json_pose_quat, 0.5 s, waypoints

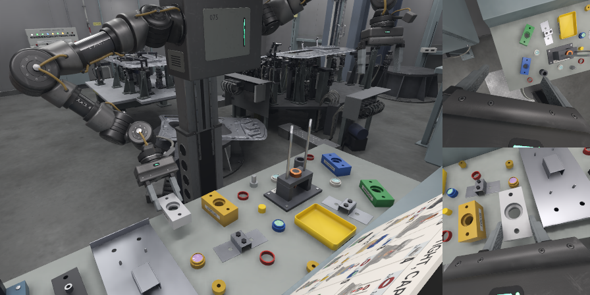R 398 -446 69, 72 -5 -70, -6 -100 0, 52. L 574 243 361, 22 -13 -97, -50 -87 0, 110. Base. Camera 953 -681 528, -71 54 -45, 61 79 -2
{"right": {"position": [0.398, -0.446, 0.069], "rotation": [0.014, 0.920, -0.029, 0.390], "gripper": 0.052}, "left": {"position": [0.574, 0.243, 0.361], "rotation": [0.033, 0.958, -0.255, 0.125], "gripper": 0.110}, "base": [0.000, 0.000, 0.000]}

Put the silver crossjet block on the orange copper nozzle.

{"right": {"position": [0.434, -0.353, 0.207], "rotation": [-0.090, 0.894, 0.217, 0.382], "gripper": 0.042}, "left": {"position": [0.573, 0.243, 0.361]}}
